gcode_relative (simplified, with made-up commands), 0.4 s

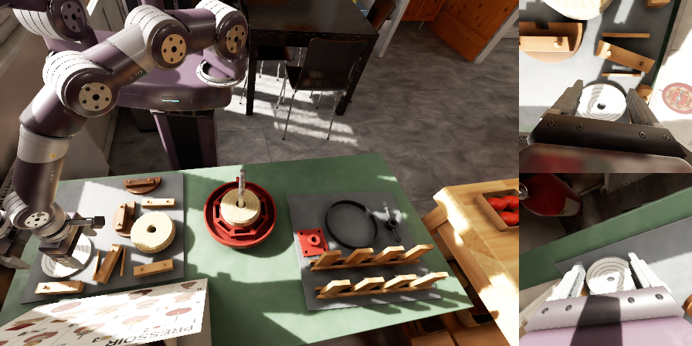R 457 -273 61, 0 0 -100, -100 -6 0, 78. L 448 -143 61, 0 0 -100, 100 5 0, 78. Base. Camera 677 279 760, -60 5 -80, -4 100 9

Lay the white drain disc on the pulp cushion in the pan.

T1 G91 G1 X-2.3 Y3.9 Z-31.8 A0.4 B0.1 C-1.4 S78.2
T2 G91 G1 X3.7 Y1.1 Z-31.1 A-0.1 B-0.1 C-1.0 S78.0
